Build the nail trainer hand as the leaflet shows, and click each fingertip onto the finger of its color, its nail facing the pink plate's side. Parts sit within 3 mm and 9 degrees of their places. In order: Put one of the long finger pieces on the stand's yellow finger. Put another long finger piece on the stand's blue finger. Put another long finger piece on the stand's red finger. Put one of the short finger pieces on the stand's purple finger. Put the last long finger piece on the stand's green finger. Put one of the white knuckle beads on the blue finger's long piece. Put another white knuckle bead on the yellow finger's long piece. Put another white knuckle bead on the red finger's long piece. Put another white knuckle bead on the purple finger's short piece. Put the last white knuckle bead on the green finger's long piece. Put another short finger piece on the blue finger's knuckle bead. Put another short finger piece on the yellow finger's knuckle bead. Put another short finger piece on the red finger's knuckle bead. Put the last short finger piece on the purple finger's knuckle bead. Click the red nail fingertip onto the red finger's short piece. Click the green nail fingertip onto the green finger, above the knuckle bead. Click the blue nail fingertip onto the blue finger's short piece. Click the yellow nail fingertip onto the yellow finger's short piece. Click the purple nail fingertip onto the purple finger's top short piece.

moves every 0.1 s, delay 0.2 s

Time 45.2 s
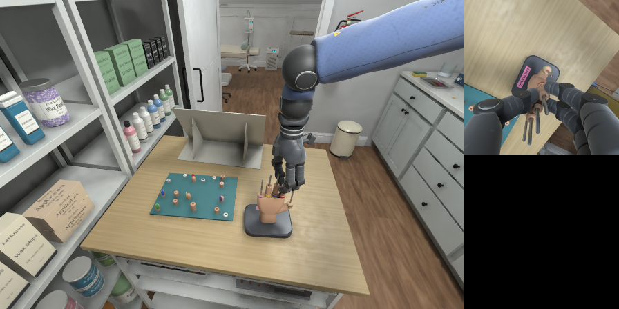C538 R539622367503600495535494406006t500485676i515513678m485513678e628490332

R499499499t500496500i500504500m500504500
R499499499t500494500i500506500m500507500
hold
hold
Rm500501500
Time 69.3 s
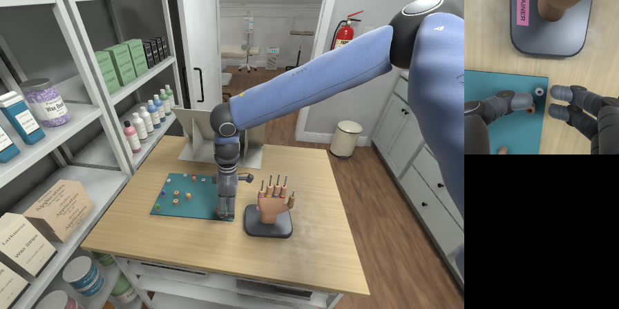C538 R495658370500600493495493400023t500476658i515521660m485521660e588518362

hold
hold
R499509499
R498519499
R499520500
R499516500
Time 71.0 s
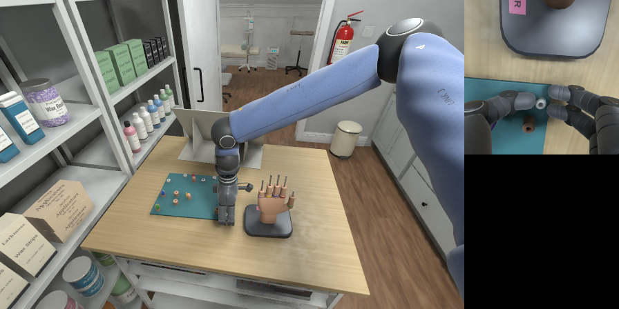C538 R495669370500600493495493400015t500481659i515518660m485519661e587526365

Rt500503500m500496500
Rt500499499i500499499m500499499
Rt500501498i500498499m500498498
Rt500502497i500498498m500497497
Rt500503498
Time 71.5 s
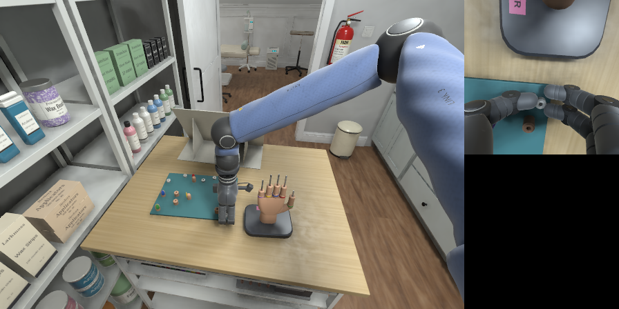C538 R495669370500600494495494400008t500483659i515513660m485514661e587526365

Rt500504499i500498499m500496499
R500497499e500496499
R500495499t500503499e500496499
R499492499t500503498i500499500m500495498
R499490499i500499500
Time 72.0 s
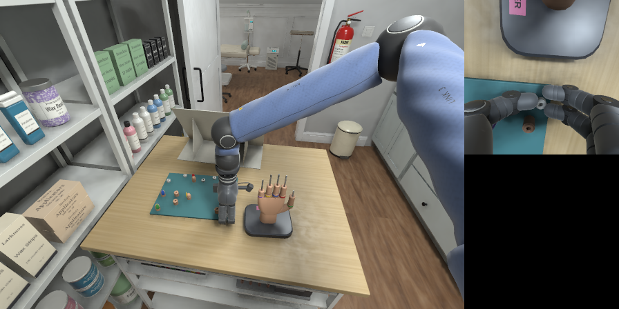C538 R495668370500600494495494400006t500484659i515510658m485515661e586525364

R499487499
R499485499
R499490499
hold
hold
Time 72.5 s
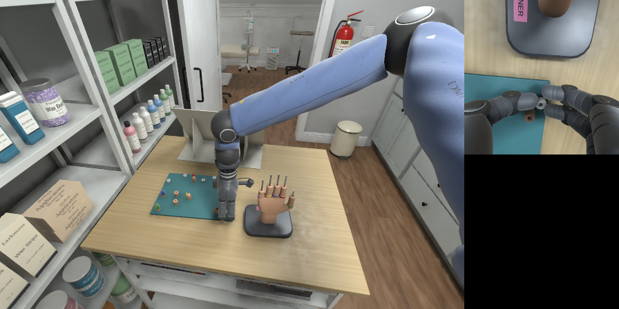C538 R495663370500600494495494400006t500484658i515509658m485515661e588521363

R500489500
R500477500
R502463498500501500500e508477491
R504454497e512470487
R508448498500501500500e516468484
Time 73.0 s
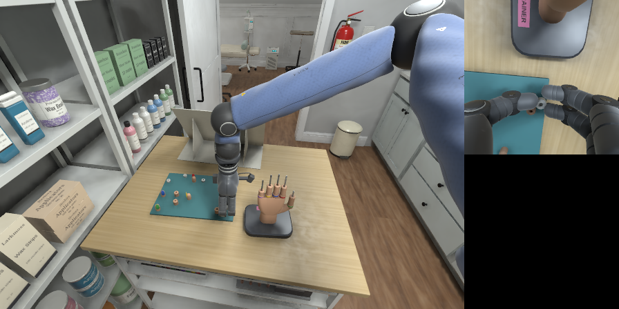C538 R495656370500600494494494400006t500484658i515509658m485515661e589518362

R512447497500502499500e520468482
R516447497500502499500e522470480
R519449497499502499500e526472478
R524453497499502500500t500503499m500494497e529475476
R529458497499502500500
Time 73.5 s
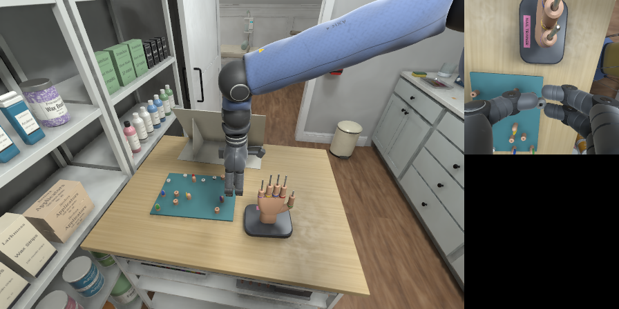C538 R502628369499600495491495401006t500484658i515509658m485515661e599500352

R536463495499502499500
R540468494
R543475493500501499500e539490471
R543482493e537494472
R534489495499501499500e529500480
